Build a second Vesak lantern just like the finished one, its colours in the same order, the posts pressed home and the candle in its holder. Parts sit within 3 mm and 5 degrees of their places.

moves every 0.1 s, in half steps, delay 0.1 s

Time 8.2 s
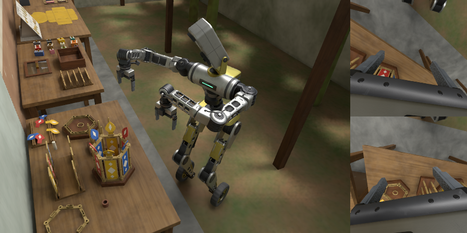C540 R432744604500600500577500436110e457720665 L496755533500600500577500436110e557717499

hold
E502510
E506535
E512568
E517595
E520606
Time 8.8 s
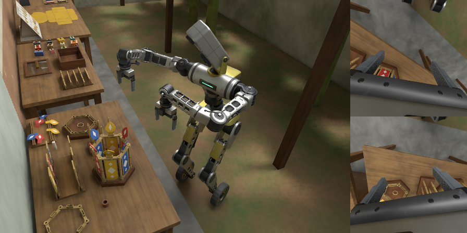C540 R432744604500600500577500436110e457720665 L496755534500600500577500436110e557717499

E518597
E513568
hold
hold
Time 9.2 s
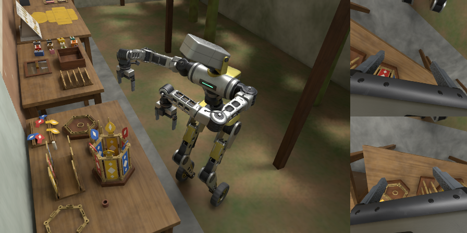C540 R432744604500600500577500436110e457720665 L496755534500600500577500436110e557717499

hold
hold
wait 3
R500494500 L500494500
R500482500e500482500 L500482500e500482500
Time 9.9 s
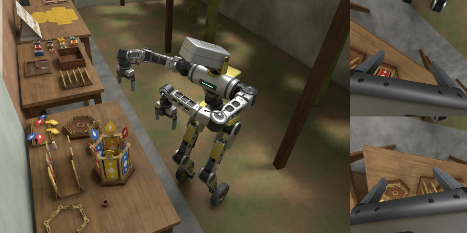C540 R432744604500600500577500436110e457720665 L496755533500600500577500436110e557717499

R500466500e500464500 L500466500e500466500
R500452500e499456497 L500452500e500454500
R500448500e499454497 L500448500e500452500
R500448500e500450500 L500446500e500450500
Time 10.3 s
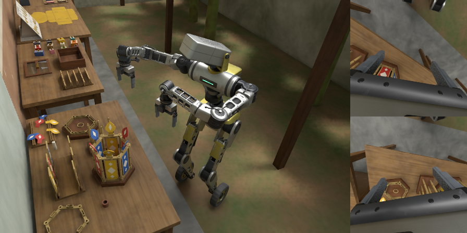C540 R432737604500600500577500436110e456714664 L496749533500600500577500436110e557711499

R500452500e500450500 L500452500e500452500
R500454500e500452500 L500454500e500454500
R500456500e500454500 L500456500e500454500
R500456500e500456500 L500458500e500456500
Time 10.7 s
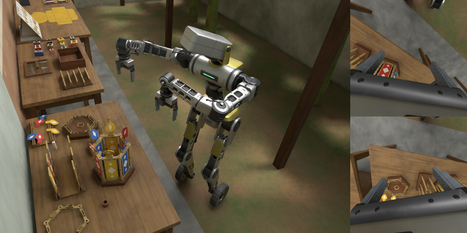C540 R432726604500600500577500436110e456704664 L496738533500600500577500436110e557700499

R500464500e500464500 L500464500e501460498
R500478500e503468504 L500478500e501472498
hold
hold
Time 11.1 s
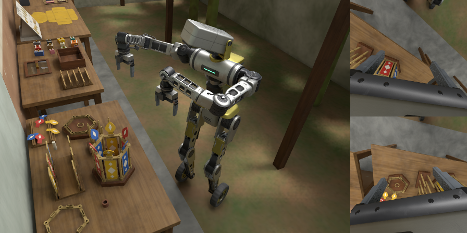C540 R432719604500600500577500436110e456696664 L496731534500600500577500436110e557692499

hold
hold
hold
L506498492
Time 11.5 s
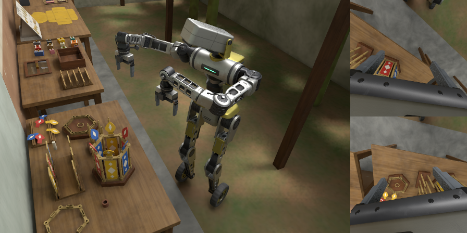C540 R432719604500600500577500436110e456695665 L496731534500600500577500436110e557692499

L515498483e518488484
Re500498500 L530498470e535478472
L544498457
L557500445
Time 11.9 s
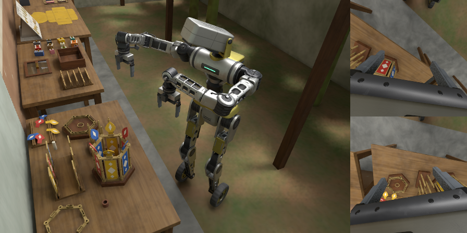C540 R432719604500600500577500436110e457694665 L500730529500600500577500436110e561690496

L561498436e575482458
L564500433
L563500430
L565502431e579502473
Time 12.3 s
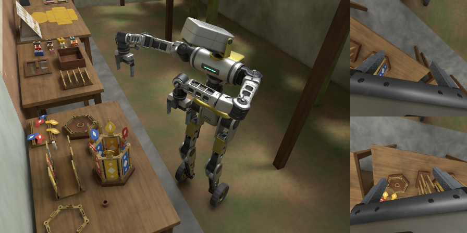C540 R432719604500600500577500436110e457694665 L513730515500600500577500436110e576687487

L563498430
L564496433
L564498433
L564500433
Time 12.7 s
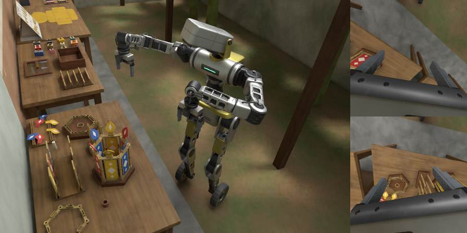C540 R432719604500600500577500436110e456695665 L527730501500600500577500436110e593688482

L564498433
L565498436500498500500e577498501
L569498437500496500495
L574500446498492499500
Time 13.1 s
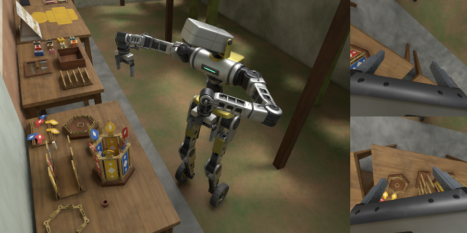C540 R432719604500600500577500436110e456695665 L541730487499600500577501436110e610689481

L579500453499486497490
L583500459501482498500
L585500465500480500495
L586500467500480500500
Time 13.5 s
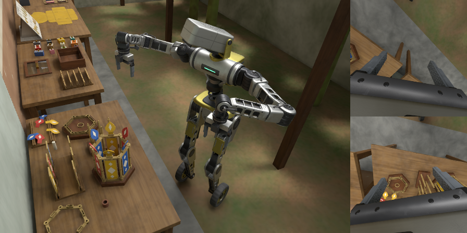C540 R432719604500600500577500436110e456695665 L558730477500600500584500445094e626690483

L587500465500480500494
L587500465501480498500e570496535
L587500465499480497495
L586500467498480499500
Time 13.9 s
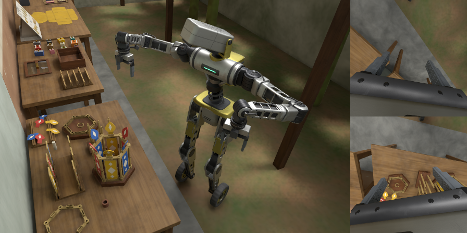C540 R432719604500600500577500436110e456695665 L576730470500600500591500458083e642691490

L586502467500480500494
L585500465500478500500
L586500463501478498495
L587500465501480498500
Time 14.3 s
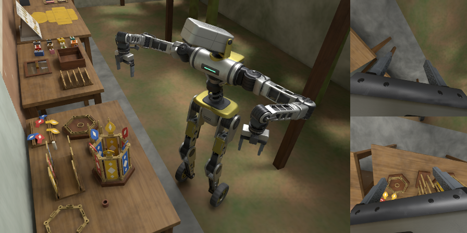C540 R432719604500600500577500436110e457695665 L594730462500600500596500472072e654691498

L586500467500482500494
L579498468498482499500
L568498472498484499500
L548498483500488500500
